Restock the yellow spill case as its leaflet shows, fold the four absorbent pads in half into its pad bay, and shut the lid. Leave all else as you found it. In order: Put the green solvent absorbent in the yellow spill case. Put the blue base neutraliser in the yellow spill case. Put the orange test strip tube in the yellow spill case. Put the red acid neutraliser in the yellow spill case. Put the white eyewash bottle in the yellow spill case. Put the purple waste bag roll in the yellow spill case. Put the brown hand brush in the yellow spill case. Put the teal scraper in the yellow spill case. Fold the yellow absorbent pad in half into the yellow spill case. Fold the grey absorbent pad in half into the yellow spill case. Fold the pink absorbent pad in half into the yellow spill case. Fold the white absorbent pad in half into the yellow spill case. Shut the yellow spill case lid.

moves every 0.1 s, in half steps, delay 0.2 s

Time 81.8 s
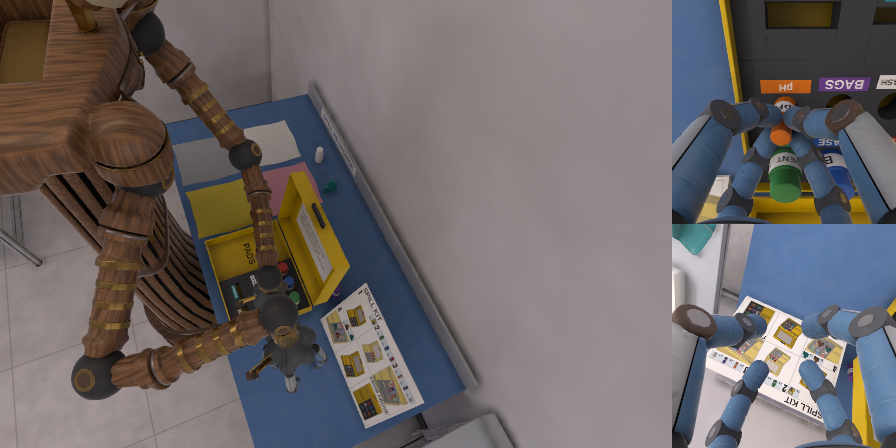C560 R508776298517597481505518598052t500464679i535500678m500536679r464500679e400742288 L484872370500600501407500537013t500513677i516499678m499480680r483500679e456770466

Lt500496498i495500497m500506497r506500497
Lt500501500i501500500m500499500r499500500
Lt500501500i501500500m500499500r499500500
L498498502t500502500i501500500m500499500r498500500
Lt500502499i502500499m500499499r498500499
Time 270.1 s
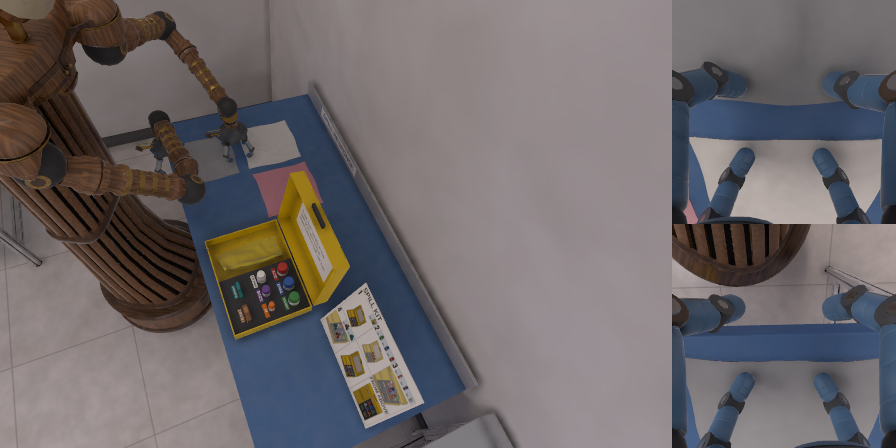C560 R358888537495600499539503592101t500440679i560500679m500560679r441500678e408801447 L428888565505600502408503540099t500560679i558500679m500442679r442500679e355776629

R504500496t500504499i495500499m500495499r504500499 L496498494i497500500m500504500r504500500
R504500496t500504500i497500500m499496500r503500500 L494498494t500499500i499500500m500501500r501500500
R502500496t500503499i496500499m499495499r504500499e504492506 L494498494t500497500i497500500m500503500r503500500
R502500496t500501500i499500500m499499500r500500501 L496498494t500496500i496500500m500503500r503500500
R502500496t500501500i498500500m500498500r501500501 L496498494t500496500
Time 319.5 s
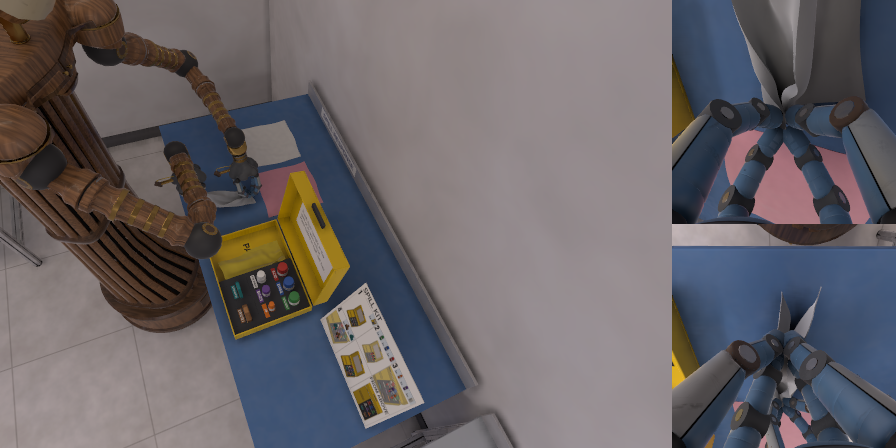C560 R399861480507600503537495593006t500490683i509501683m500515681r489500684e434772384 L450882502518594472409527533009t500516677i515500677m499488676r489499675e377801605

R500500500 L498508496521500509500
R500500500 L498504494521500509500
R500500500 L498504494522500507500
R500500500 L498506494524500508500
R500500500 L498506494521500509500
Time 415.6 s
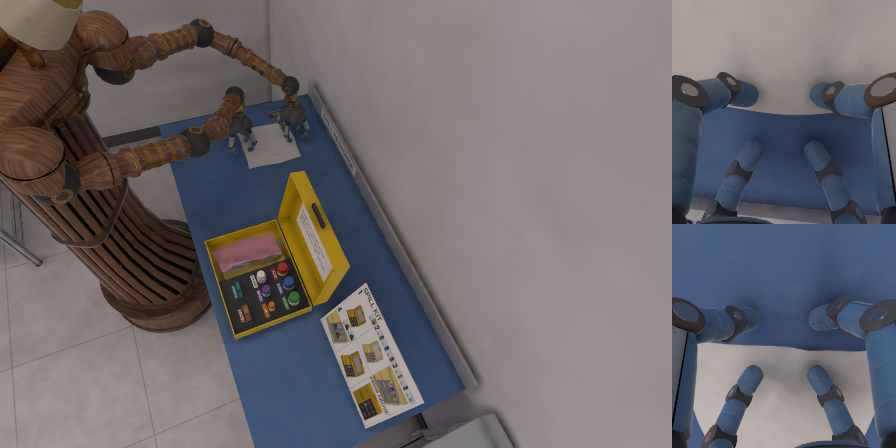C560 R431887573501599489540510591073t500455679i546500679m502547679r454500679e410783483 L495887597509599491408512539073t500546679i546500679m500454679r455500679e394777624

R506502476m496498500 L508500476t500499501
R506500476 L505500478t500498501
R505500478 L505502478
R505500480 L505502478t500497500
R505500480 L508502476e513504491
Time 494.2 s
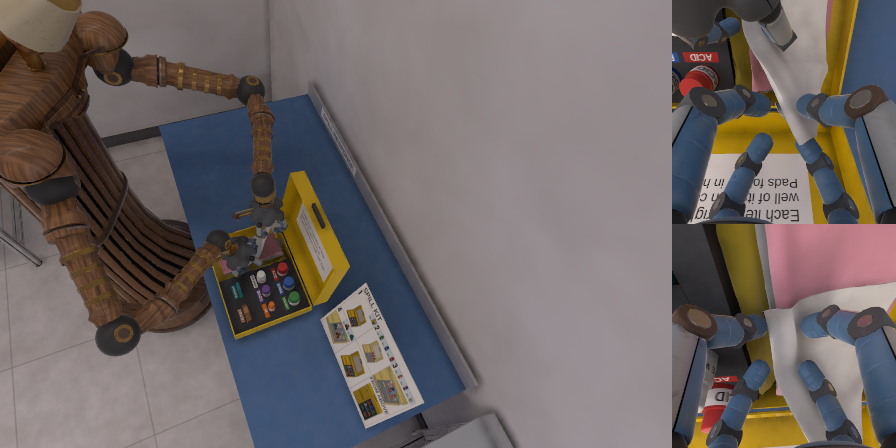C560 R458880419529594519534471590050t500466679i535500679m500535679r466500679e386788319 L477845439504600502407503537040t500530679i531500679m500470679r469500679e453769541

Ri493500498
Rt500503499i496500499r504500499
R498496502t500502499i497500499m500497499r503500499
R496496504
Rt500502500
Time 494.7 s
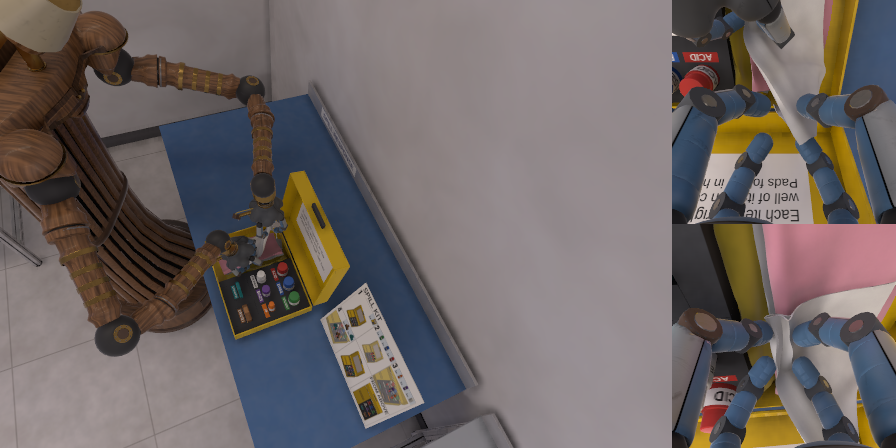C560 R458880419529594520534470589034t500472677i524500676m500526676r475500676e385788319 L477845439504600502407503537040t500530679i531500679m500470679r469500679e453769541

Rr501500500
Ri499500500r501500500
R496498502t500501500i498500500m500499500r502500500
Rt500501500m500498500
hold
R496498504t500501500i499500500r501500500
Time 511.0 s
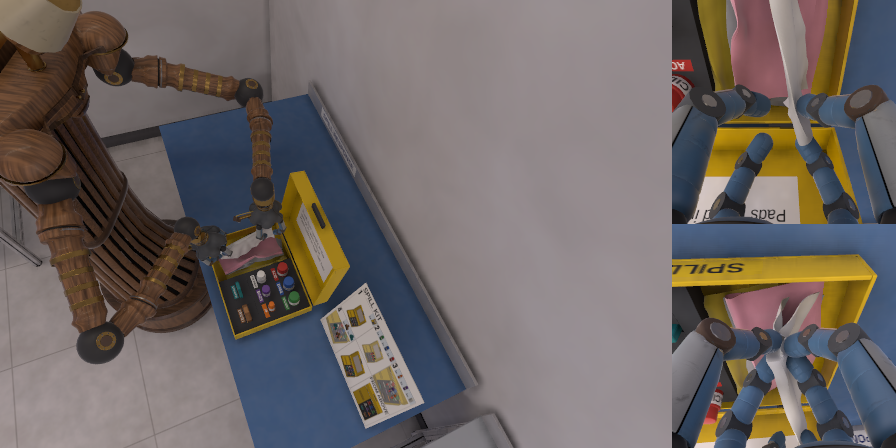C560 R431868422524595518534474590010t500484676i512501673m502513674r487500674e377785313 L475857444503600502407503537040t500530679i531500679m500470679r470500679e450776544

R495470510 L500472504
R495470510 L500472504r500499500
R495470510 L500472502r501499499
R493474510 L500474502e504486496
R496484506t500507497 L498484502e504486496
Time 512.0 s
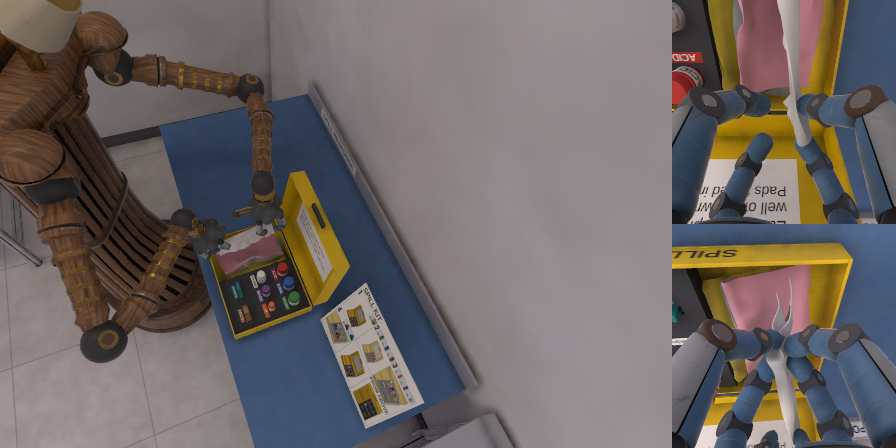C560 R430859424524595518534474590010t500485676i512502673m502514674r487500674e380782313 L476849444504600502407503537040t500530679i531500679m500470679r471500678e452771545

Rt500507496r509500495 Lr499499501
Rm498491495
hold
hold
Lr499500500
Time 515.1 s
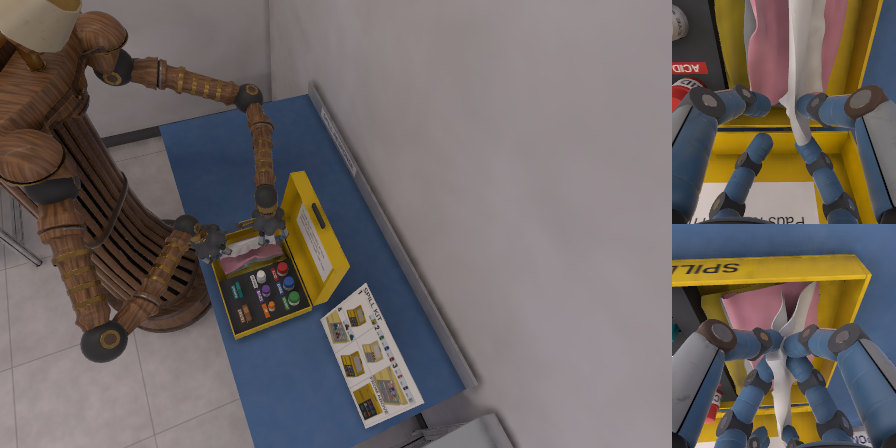C560 R431868422524596517535475590009t500484676i512502673m502513674r487500674e379785314 L478860438502600502407501537040t500530679i531500679m500470679r470500679e451777537

R505514482 L510518477
R505516484 L509518479
R505514486 L509520481e498506470
R507514484 L507520480e498504470
R507516484 L509526481e496508468
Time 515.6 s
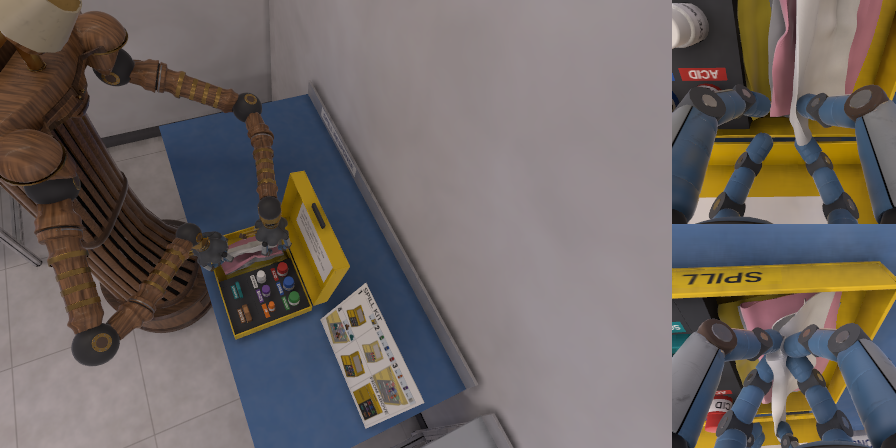C560 R432872417524596517535475590009t500484676i512502673m502513674r487500674e375784312 L481866430502600502407501537040t500530679i531500679m500470679r470500679e450780528

R505516486 L507530480
R503514488 L505526488
R502510494500500498500 L504516494
R500504500 L502506500
R498500502
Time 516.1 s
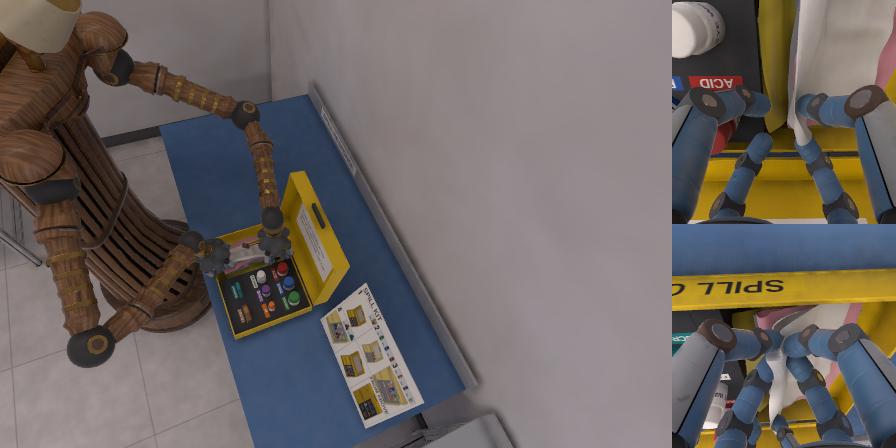C560 R434877412524596517535475590009t500484676i512502673m502513674r487500674e372783310 L484873425502600502407501537040t500530679i531500679m500470679r470500679e449782521

R498498502500500500500
L498498502
Lr499500500
hold
hold
hold
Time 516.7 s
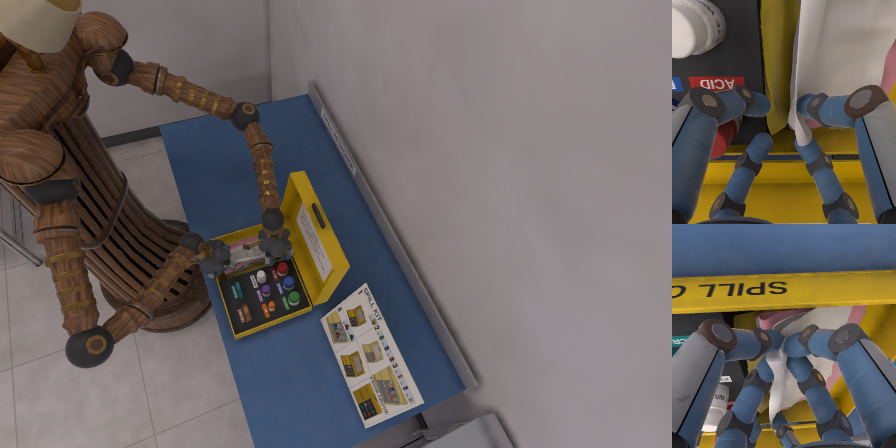C560 R435878412525595518535474590009t500484676i512502673m502513674r487500674e372784310 L484874425503600502407502537040t500530679i531500679m500470679r470500679e449782520

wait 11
R502488502 L500482500
R506474500 L500464498
R506462494 L502448494
R507456490 L505438490e509468491
R507454484 L505436488e509464487
R507454480 L503438484e507466480
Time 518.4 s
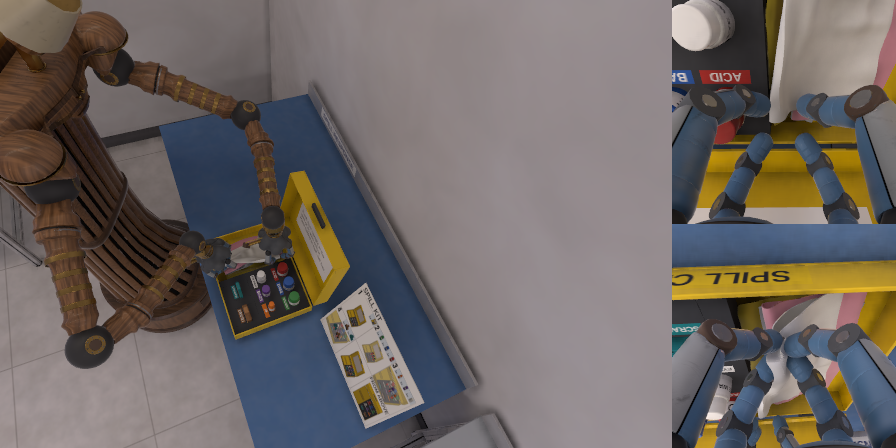C560 R436873411525595518535474590009t500484676i512502673m502513674r487500674e372781309 L485868424503600501407502537040t500530679i531500679m500470679r470500679e450780521

R510458477 L505444478
R512462473 L510448475
R510468473 L512462475
R510476477 L509472479
R505488486 L503484486
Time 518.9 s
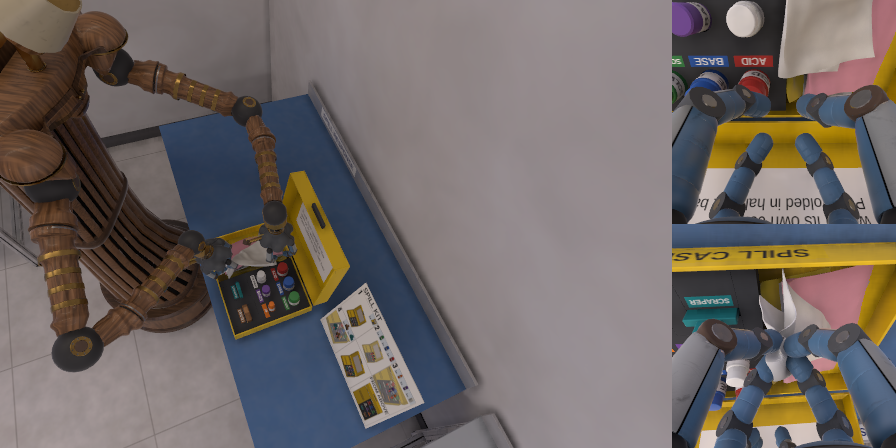C560 R439862405525595518535474590009t500484676i512502673m502513674r487500674e370770305 L487852418503600502407502537040t500530679i531500679m500470679r470500679e452771516

L500492498
R495502510 L495502510
R493508518 L491508519
R490512523 L486514527
R488514527 L484514531
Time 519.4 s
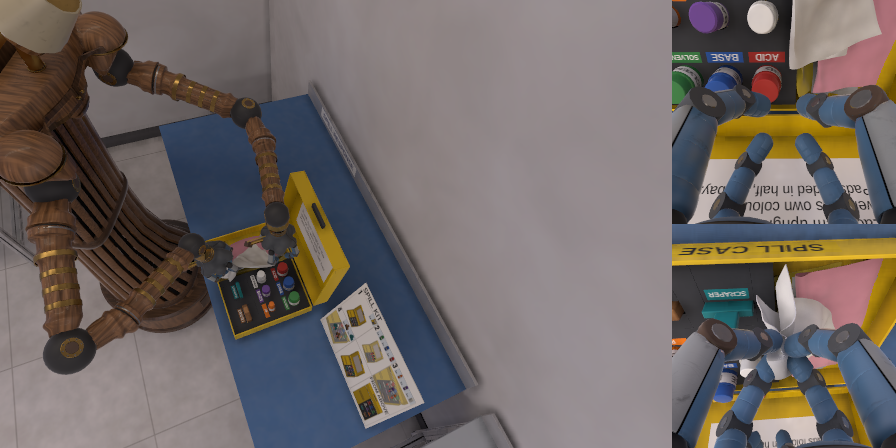C560 R440859402524595518535474590009t500484676i512502673m502513674r487500674e369767304 L488849415503600502407502537040t500530679i531500679m500470679r470500679e452769513

R486516529 L484516535e500510532
R484516533 L483518539e500510536
R484518535 L481520539e498516534
R484520535 L481524539500498500500e498514532
R484522535 L483528539
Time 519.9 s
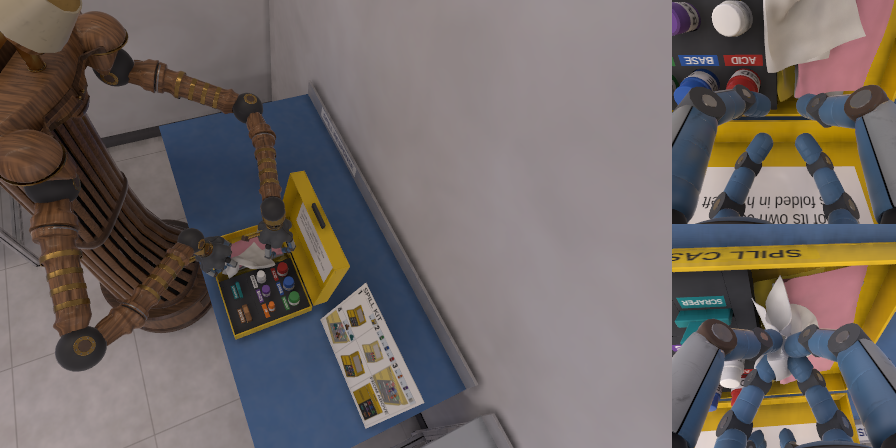C560 R437863409525595518535474590009t500484676i512502673m502513674r487500674e372773307 L485853423503600501407502537040t500530679i531500679m500470679r470500679e452772522

R486520533 L483530539500500500500
R486520531 L484530537
R486522527 L484530533
R486526525e515520515 L484530529
R489526521e513520515 L486532527
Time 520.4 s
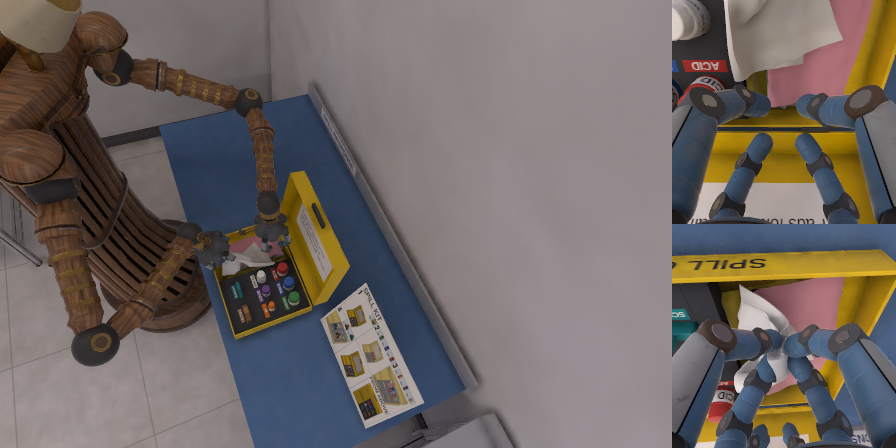C560 R434869417525595518535474590009t500484676i512502673m502513674r487500674e376782311 L481861433503600501407503537040t500530679i531500679m500470679r470500679e451777533

R491524519 L488532523
R493520516 L491532517
R493514512 L493526514
R493510510 L495520510
R496506506 L496512506
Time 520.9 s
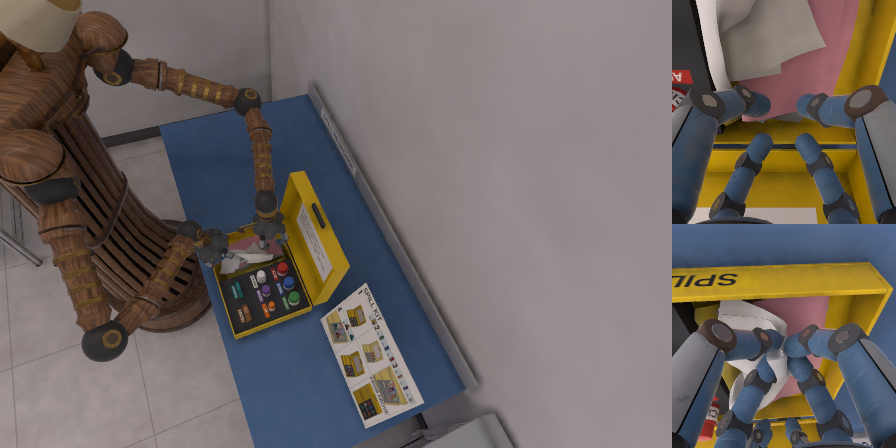C560 R431876423525595518535474590009t500484676i512502673m502513674r487500674e378788315 L478870440503600501407502537040t500530679i531500679m500470679r470500679e449783538

R498502504 L498506506
hold
hold
L498498502
hold
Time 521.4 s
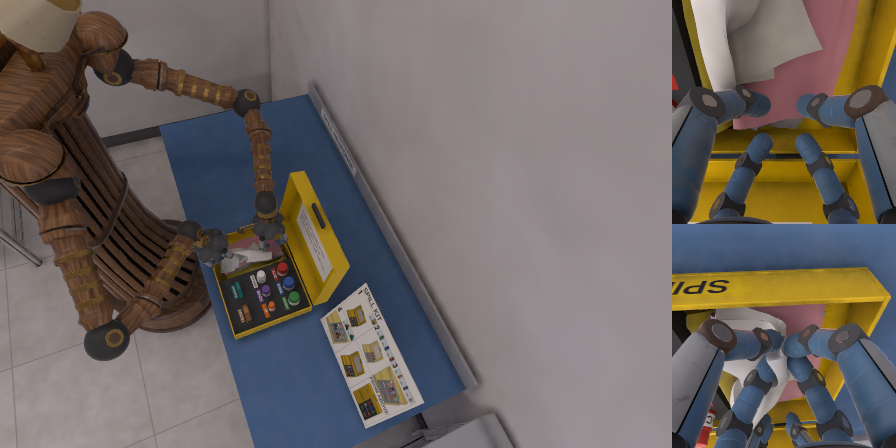C560 R431878424525595518535474590009t500484676i512502673m502513674r487500674e379790316 L477874441503600501407502537040t500530679i531500679m500470679r470500679e448785539

hold
L496488500t500501500i501500500m500499500r499500500e504490496
L496476500t500502500i502500500m500497500r498500500e506484496
L496468496498500500500t500504500i503500500m500496500r497500500e506484498
L495464492496500502500t500502500i502500500m500498500r498500500
L493460484492500501500t500506500i506500500m500494500r494500500
L492462473486502503500t500502500i502500500m500498500r498500500
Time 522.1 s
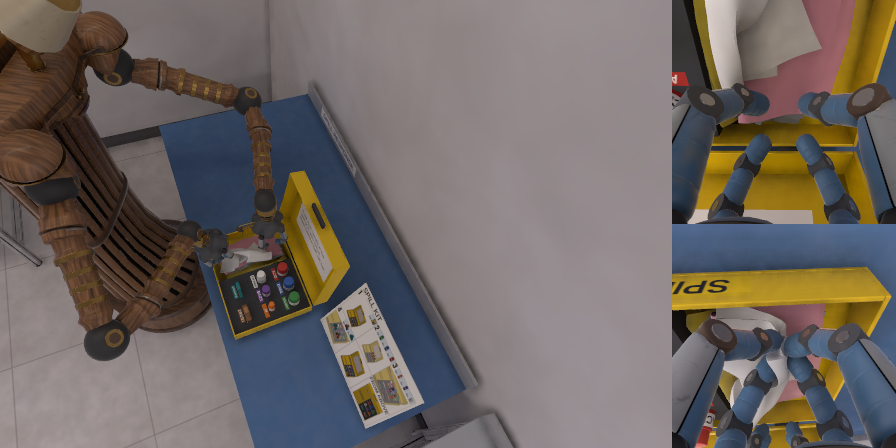C560 R431878424525595518535474590009t500484676i512502673m502513674r487500674e379790316 L477869440503600500407503537046t500533679i533500679m500467679r468500679e449782539

L488474465482502505500t500507500i507500500m500493500r493500500
L484488461482500505500t500501500i502500500m500498500r498500500
L481506461486500503500t500506500i506500500m500494500r493500500
L478520465492500501500e495518482
L480532475m500496500r496500500e495516480
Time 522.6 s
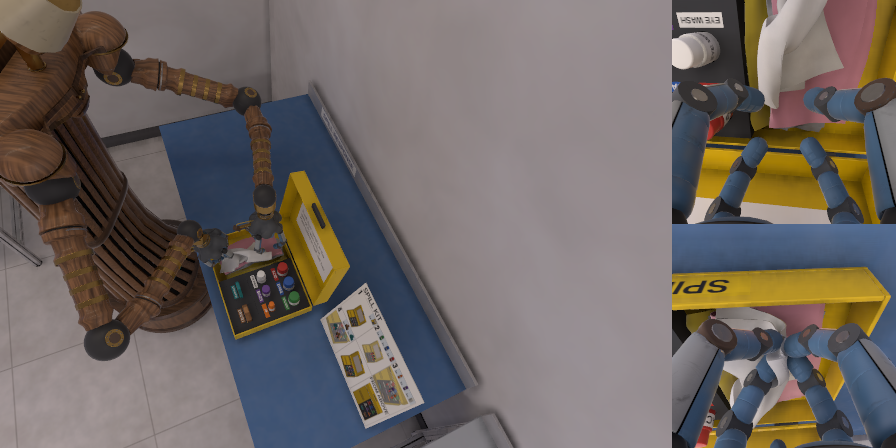C560 R431878424525595518535474590009t500484676i512502673m502513674r487500674e379790316 L474863430500599487407504537057t500539679i538500679m500462679r462500679e449783541

L485538485498500500500e493520484
L490540493
L496536498
L498528502
L498520502
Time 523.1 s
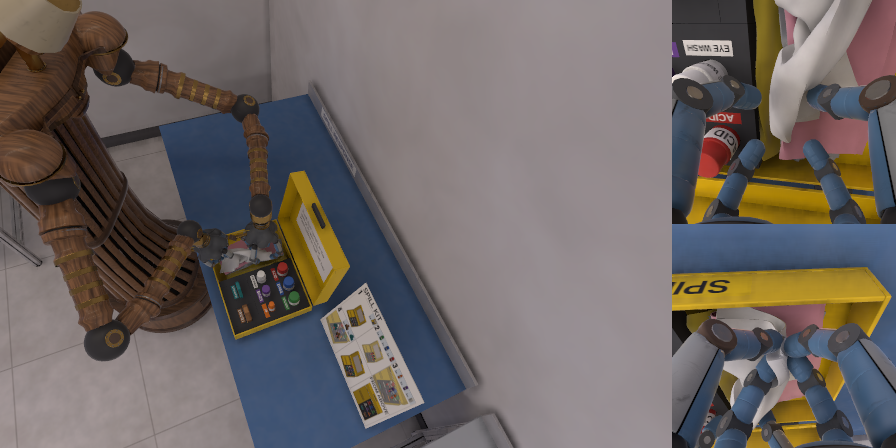C560 R431878424525595518535474590009t500484676i512502673m502513674r487500674e379790316 L470872425499599485407504537066t500543679i542500679m500458679r458500679e447788536

L496510502
hold
hold
hold
Lt500494500i495500500m500506500r505500500
L498500502t500491500i492500500m500508500r508500500
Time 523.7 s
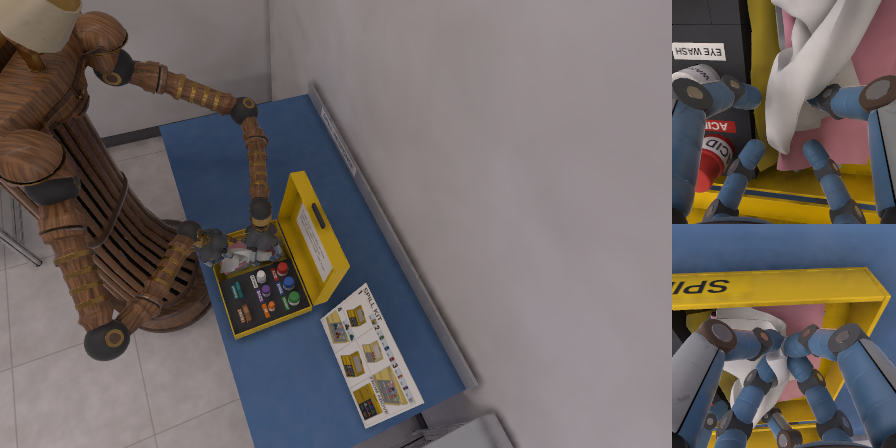C560 R431878424525595518535474590009t500484676i512502673m502513674r487500674e379790316 L470876425499599485407505537066t500543679i542500679m500457679r458500679e446791536

Li496500500m500508500r508500500
Lt500496498i493500498m500506498r506500498
Lt500497500i497500500m500503500r502500500
Lt500499500i499500500m500501500
Lt500496499i496500498m500505498r504500499
Lt500498500i498500500m500502500r501500500
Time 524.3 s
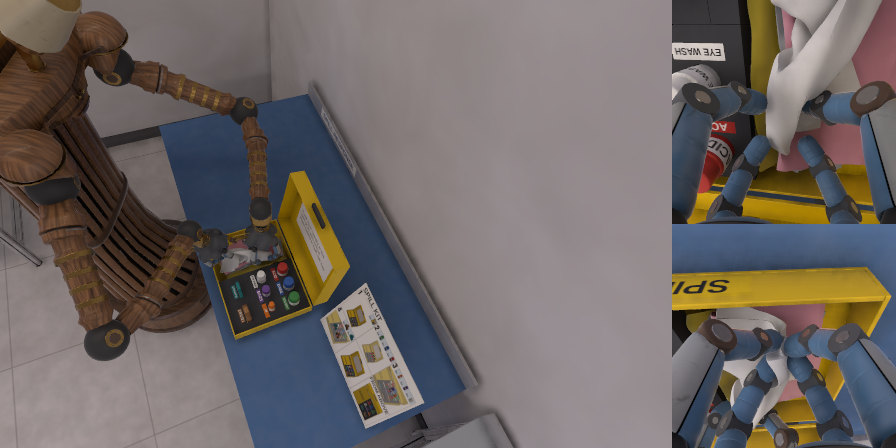C560 R431878424525595518535474590009t500484676i512502673m502513674r487500674e379790316 L470877425499599485407505537047t500533679i534500679m500467679r466500678e446791536

Li498500499m500502499r502500499
Lt500497499i494500498m500505498r505500498
Lt500501500i501500500m500499500r499500500
Lt500497499i497500499m500503499r503500499
Lt500500501i502500502m500498502r498500502
Lt500497501i498500502m500501502r501500502
Lt500497501m500502502r502500502
Lt500496500i496500500m500504500r504500500
Li495500500m500504500r506500500
Lt500497499i494500498m500505498r505500498
Lt500499500i498500500m500502500r502500500
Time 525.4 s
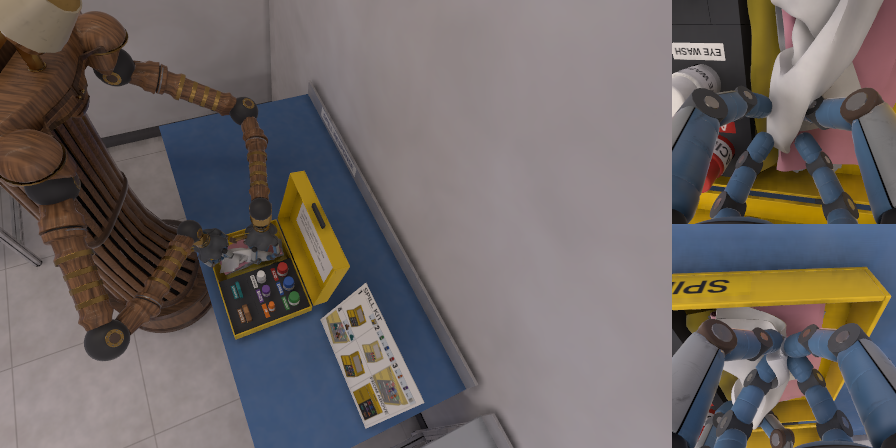C560 R431878424525595518535474590009t500484676i512502673m502513674r487500674e379790316 L470877425499599485407505537034t500526679i528500679m500472679r471500679e446791536

Lt500498500i497500499m500503499r503500499
Lt500496498i494500497m500506497r506500497
Lt500496500i496500500m500504500r504500500
Lt500497501
Lt500498501i499500502m500501502r501500502
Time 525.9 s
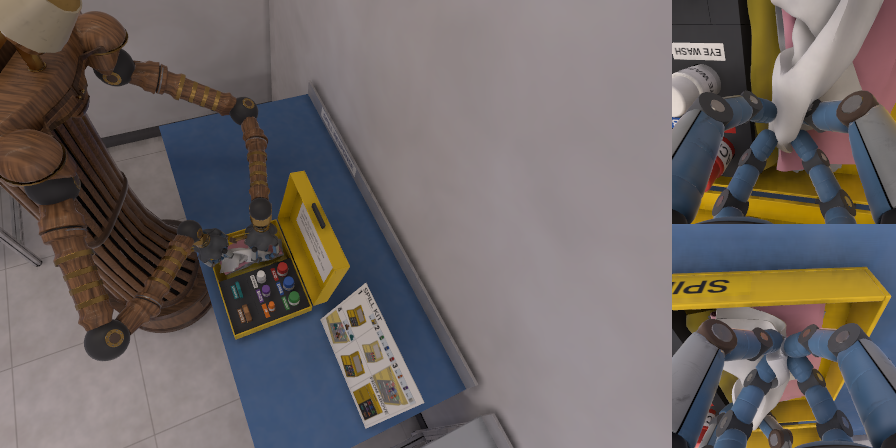C560 R431878424525595518535474590009t500484676i512502673m502513674r487500674e379790316 L470877425499599485407505537023t500522678i521500677m500479677r478500677e446791536

Lt500501500i500501500m499500500r500499500
Lt500496498i494500497m500506497r506500497
Lt500499500i499500500m500502500r502500500
Lt500498499i498500499m500503499r503500499
Lt500497498i494500497m499506497r507499496
Lt500492496i488500494m499512494r513499493
hold
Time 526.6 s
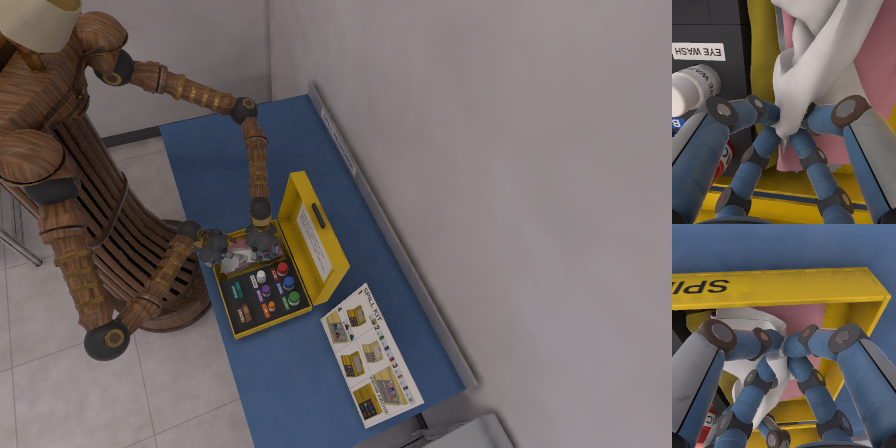C560 R431878424525595518535474590009t500484676i512502673m502513674r487500674e379790316 L470877425499599485407505537017t500518678i518500678m501482678r480501679e446791536

Lr508500496
Lt500496498
hold
Lr508499496
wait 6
R500490494 L504488504
R505480484 L508476505
R507476482 L510472505
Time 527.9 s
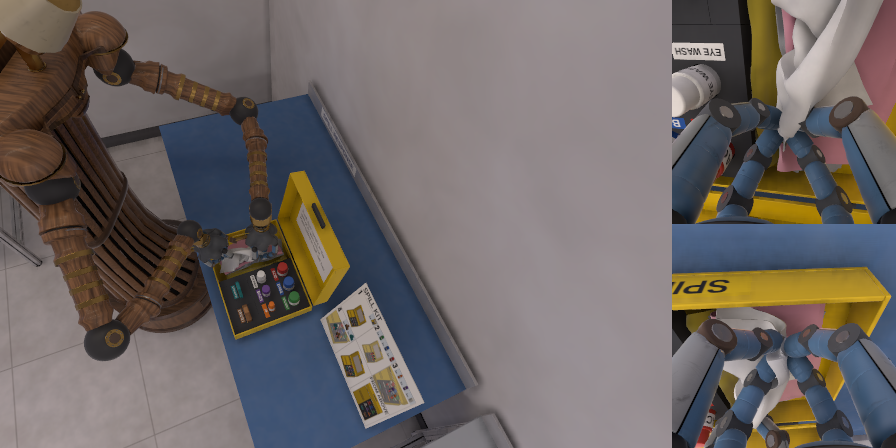C560 R431878424525595518535474590009t500484676i512502673m502513674r487500674e379790316 L470876425499599485407505537008t500514676i514500676m501487676r485501676e446791536

R505478482 L510474507e508482501
R507478482 L510472507
R509476483 L512470507
R507474480496500500500 L516472505500500498500
R505474478492500497500 L520472503502500496500
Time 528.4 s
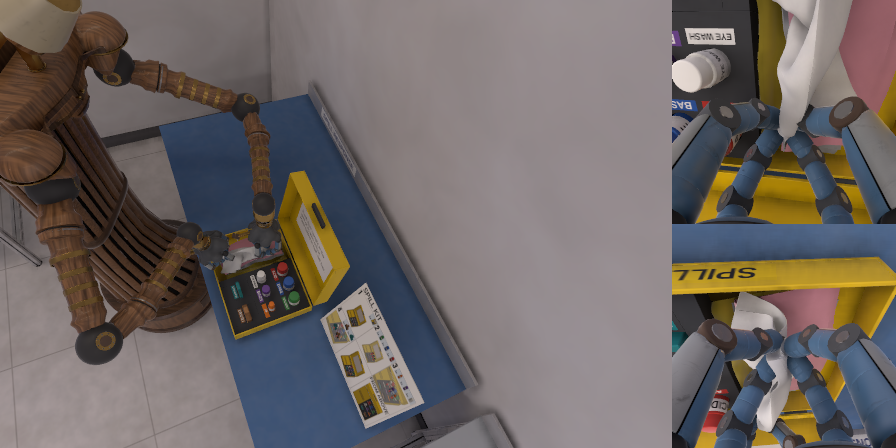C560 R433872418525595518535474590009t500484676i512502673m502513674r487500674e377784312 L473869426499599484407505537008t500514676i514500676m501487676r485501676e447787537

R507474478490500495500 L522470501502500494500
R509474479488500495500 L522470501502500494500
R509476481488500495500 L522470501502498494500
R507476482490500497500 L522470503502498494500e509476491
R505476482494500498500 L520472501e509474491
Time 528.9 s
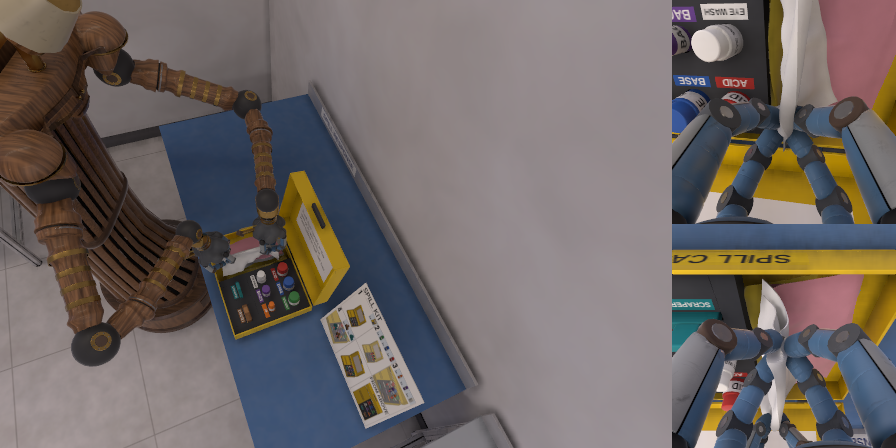C560 R436865412527596510534480592009t500484676i511502673m502513674r487500674e378777310 L479862426503599486407508537008t500515677i514500676m501487675r486501676e449783536

R501480484m499491495 L516476499e505484490
R501482486 L514480499t500495498
R501480486 L516480499500500498500
R503480486 L518480499i492500496
R503482486 L518480499i491500496m498506497
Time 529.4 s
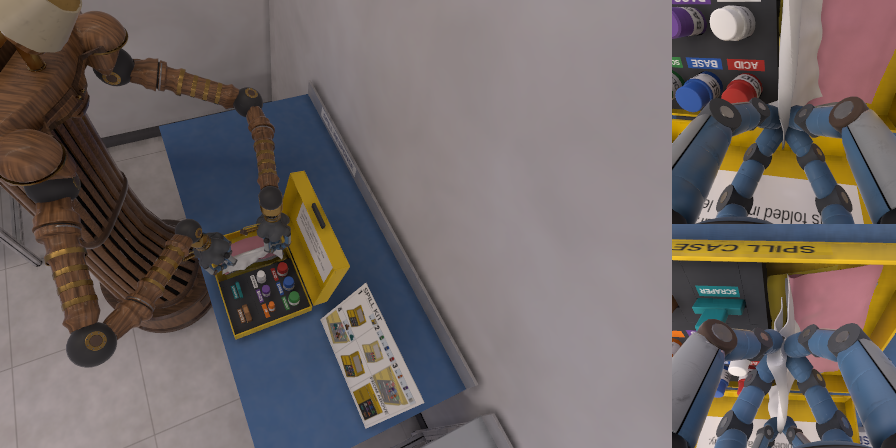C560 R438860407529595507534483593010t500485676i511502673m501514675r486500675e378771309 L484856425505599487407509536007t500515677i514500676m502488675r488502674e451778534

L514486501t500494497r505497498
hold
Lr505497498
L502498506i491499495r506497498
Lm497506497
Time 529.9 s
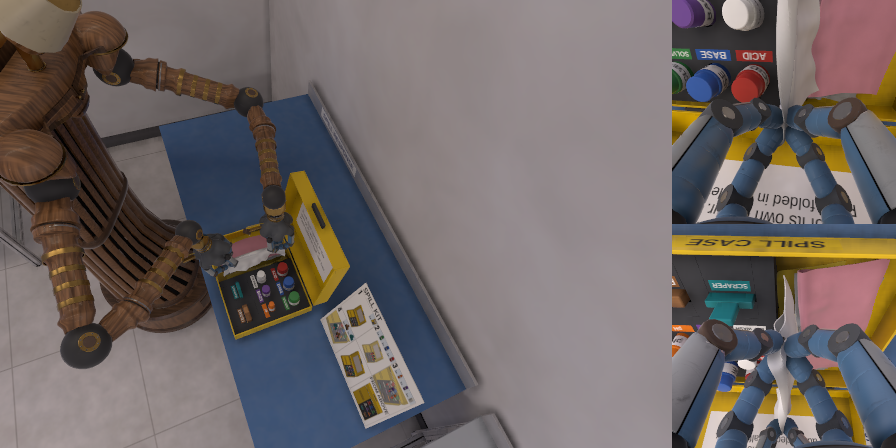C560 R440857404529595507534483593009t500485676i511502673m501514675r486501675e377768307 L487853424505599487407510536006t500515677i514501677m503489675r489503674e451776533

hold
hold
Lt500493497i490499495r506497497
hold
hold
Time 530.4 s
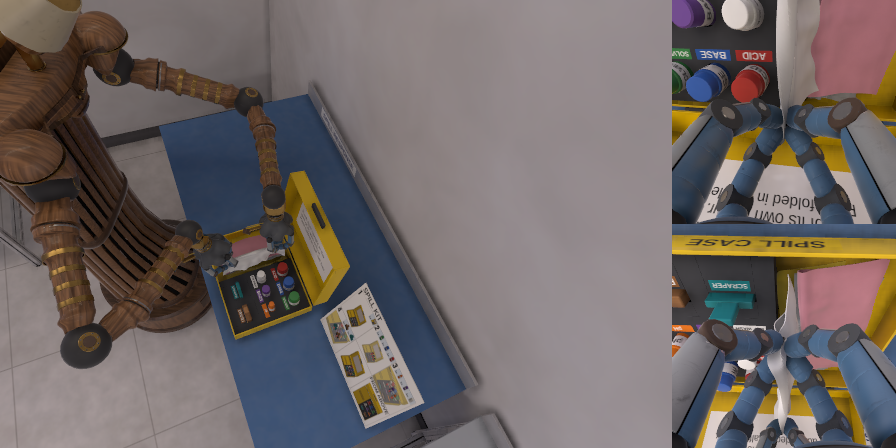C560 R440857404529595507534483593009t500485676i511502673m501514675r486501675e377768307 L487853424506599487407510536006t500515677i514501677m503489675r489503675e451776533

Lt500493496m497508496
Li489500494
hold
hold
R498498498 L502488500
